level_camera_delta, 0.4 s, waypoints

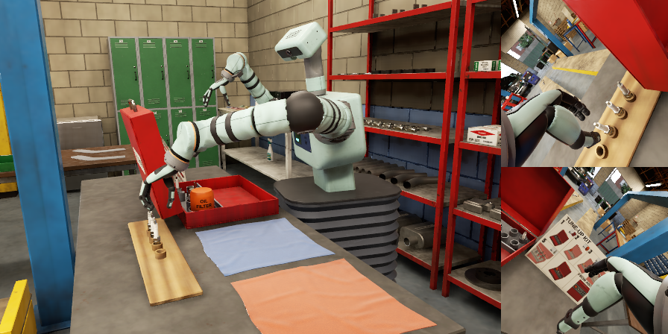R -149 113 1755, 0 100 0, -98 0 -18, 81, tips 13 -10 103, 18 89 104, 3 90 105. L -245 318 983, 0 100 0, 100 0 7, 32, tips 12 -17 105, 17 -61 106, 3 -62 105. Base. Camera 448, -1 22 97, 100 3 0

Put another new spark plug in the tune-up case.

R500500501 L486528494500500501500t500499500m500499500 B500500500
